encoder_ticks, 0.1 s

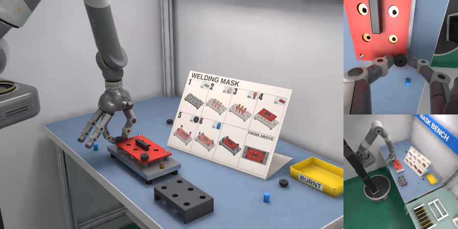R joints 39 35 20 133 -45 21 -153, 413 -133 93, 0 0 -100, -96 29 0, 24, tips 0 -25 176, 30 125 157, 0 22 179, -30 125 157. Torso joints 892. Base. Camera -533 -1125 685, 73 58 -36, 61 -79 -3
2493,2444,2276,3560,1536,2287,312,24,0,-25,176,30,125,157,0,22,179,-30,125,157,892,0,0,2048

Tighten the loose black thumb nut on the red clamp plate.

2459,2439,2239,3559,1599,2272,453,7,0,-10,170,30,121,161,0,-2,168,-30,120,161,892,0,0,2048
